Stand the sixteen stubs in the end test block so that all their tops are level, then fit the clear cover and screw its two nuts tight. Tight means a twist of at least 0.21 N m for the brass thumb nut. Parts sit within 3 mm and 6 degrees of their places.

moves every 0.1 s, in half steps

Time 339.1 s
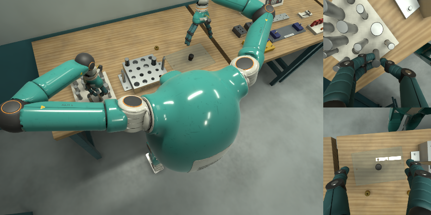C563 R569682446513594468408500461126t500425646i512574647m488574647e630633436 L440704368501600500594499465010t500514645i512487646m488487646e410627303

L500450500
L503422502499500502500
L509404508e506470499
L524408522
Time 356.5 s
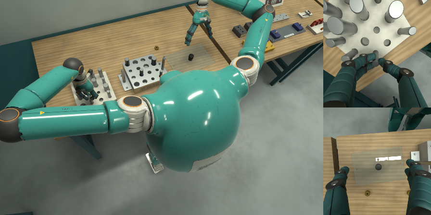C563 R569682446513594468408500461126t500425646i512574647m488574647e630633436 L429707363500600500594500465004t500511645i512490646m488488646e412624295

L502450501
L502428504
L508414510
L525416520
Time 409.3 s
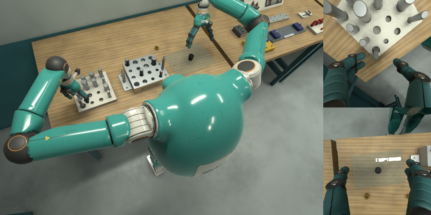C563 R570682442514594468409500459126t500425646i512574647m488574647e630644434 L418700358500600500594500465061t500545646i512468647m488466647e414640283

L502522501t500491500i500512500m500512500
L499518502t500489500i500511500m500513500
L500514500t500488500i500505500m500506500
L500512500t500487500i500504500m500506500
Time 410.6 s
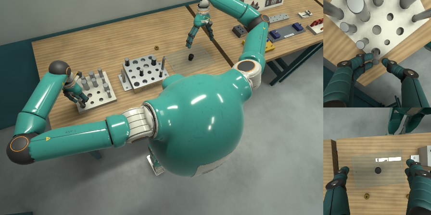C563 R570682442514594468409500459126t500425646i512574647m488574647e630644434 L418705358500600500594500465019t500519645i512483646m488483647e414643284

L503508499t500495500i500504500m500505500
L503510499t500495500i500505500m500506500
L501508498t500494500i500505500m500505500
L500504500t500495500i500505500m500505500
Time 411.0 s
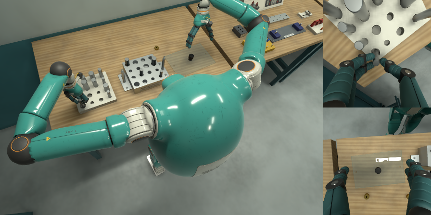C563 R570682442514594468409500459126t500425646i512574647m488574647e630644434 L418707358500600500594500465009t500514646i512487647m488488647e414644284

L500502500t500499500i500502500m500503500
Lt500496498i500503498m500504498
Lt500491496i500507497m500507497
Lt500486494i500509496m500510496
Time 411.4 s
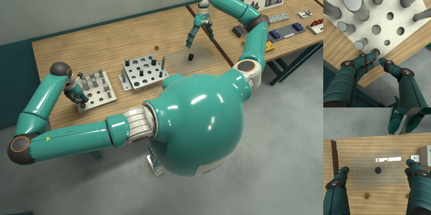C563 R570682442514594468409500459126t500425646i512574647m488574647e630644434 L418707358500600500594500465006t500513646i512488646m488490647e413644284

Lt500487494m500509496
Li500509496m500510495
L500492500m500511496
L500466500
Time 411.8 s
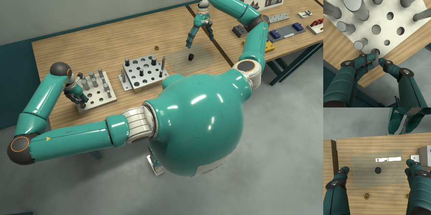C563 R570682442514594468409500459126t500425646i512574647m488574647e630644434 L418707358500600500594500465004t500511645i512489646m488490646e414644284

L501436503
L512412508
L527404517e495488523
L547414530e484518547
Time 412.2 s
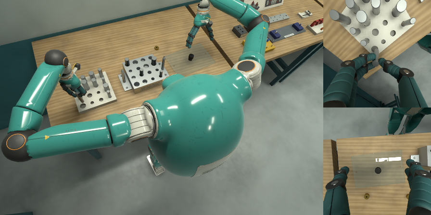C563 R570682442514594469409500459126t500425646i512574647m488574647e630644434 L421690360499600500594501465004t500511645i512489646m488490647e413638286

L566430542499500497500e478538576
L578448552e480534599
L587462557e487508606
L590470560e496484604
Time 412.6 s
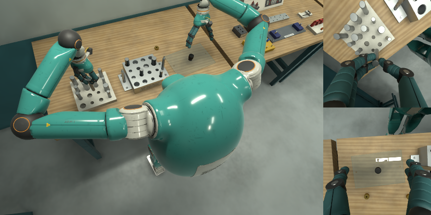C563 R570681442514594469409500459126t500425646i512574647m488574647e630644434 L438678370500600500594500465004t500511645i512489646m488490647e410643305

L593480559e503476604
L594486557e511470602
L594492557e518464599
L594496557e526460597
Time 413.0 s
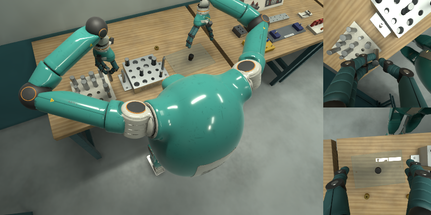C563 R570682442514594468409500459126t500425646i512574647m488574647e630644435 L458675383500600500594500465004t500511645i512489646m488490647e412637328

L593500559e534470600
L592502561e542490602
L592508561e549504602
L592510561
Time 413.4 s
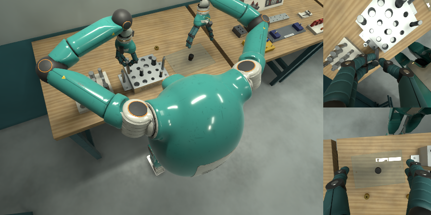C563 R570682442514594469409500459126t500425646i512574647m488574647e630644434 L479676396500600500594500465004t500511645i512489646m488490647e421633350

L595514560
L597520559
L597526559
L592528556
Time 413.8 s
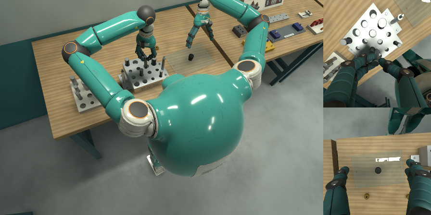C563 R570682442514594468409500459126t500425646i512574647m488574647e630644434 L497679407500600499594500465004t500511645i512489646m488490647e437636370

L583532548
L562536537
L538538526
L517532513
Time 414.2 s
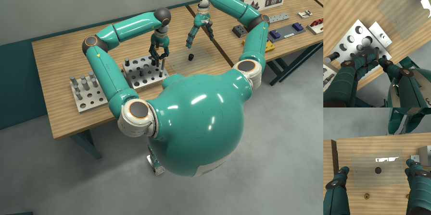C563 R570682442514594468409500459126t500425646i512574647m488574647e630644434 L514688417500600500594500465003t500511645i512489646m488490647e450639380

L503524502
hold
hold
hold
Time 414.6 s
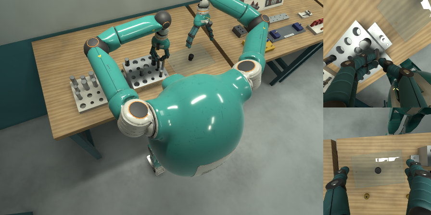C563 R570682442514594468409500459126t500425646i512574647m488574647e630644434 L515691417500600500594500465003t500511645i512489646m488491647e450641380

hold
L496504495
L492508490
L492514490
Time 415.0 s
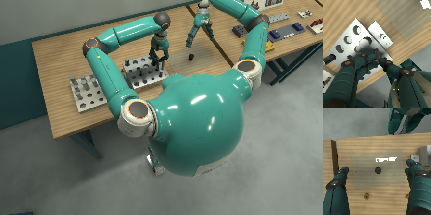C563 R570682442514594468409500459126t500425646i512574647m488574647e630644434 L514692416501600500594500465003t500511645i512489646m488491647e449642379

L494516494
L498522499
L500528500
L503534499
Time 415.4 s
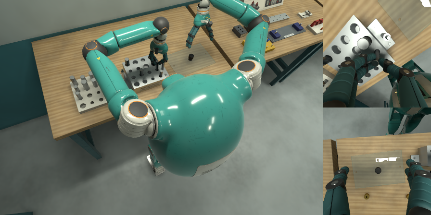C563 R570682442514594468409500459126t500425646i512574647m488574647e630644434 L513698416500600500594500465003t500511645i512489646m488491647e448645379

L503538499i500509497m500511495
L502530501
L500520500
L500508500
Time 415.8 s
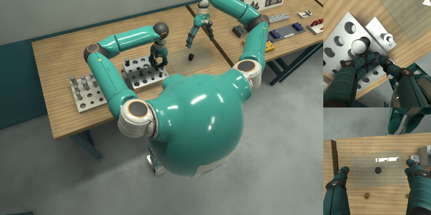C563 R570682442514594468409500459126t500425646i512574647m488574647e630644434 L513703416501600500594500465003t500511645i512489646m488491646e448648379

hold
L500504500
hold
Lt500491497i500506498m500508497
Lt500497499i500502499m500503499
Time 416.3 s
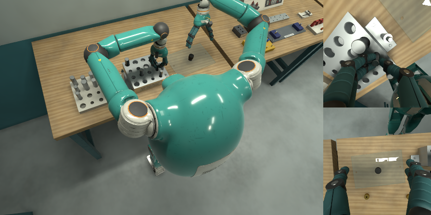C563 R570682442514594468409500459126t500425646i512574647m488574647e630644434 L514703416501600500594500465004t500511645i512489646m488491646e448648379

L500502500t500501500i500499500m500499500
L500500500t500502500i500498500m500498500
L500496500t500503500i500496500m500496500
L500474500t500504500i500496500m500495500
L498448499t500508500i500491500m500490500
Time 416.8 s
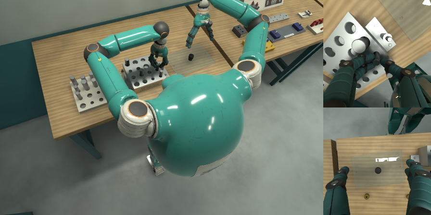C563 R570682442514594468409500459126t500425646i512574647m488574647e630644434 L514701416501600500594500465011t500515646i512486646m488487646e448647379

L498436499i500494500m500492500
L494434498t500504500
L467440496m500498500
L437450491
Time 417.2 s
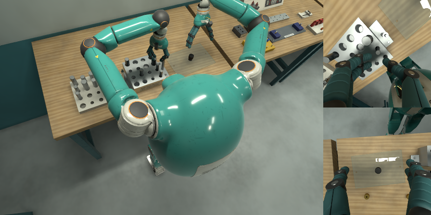C563 R570682442514594468409500459126t500425646i512574647m488574647e630644434 L511687415501600500594500465024t500521646i512480646m488480646e446639377

L413462487
L402470487
L394478487
L390484487
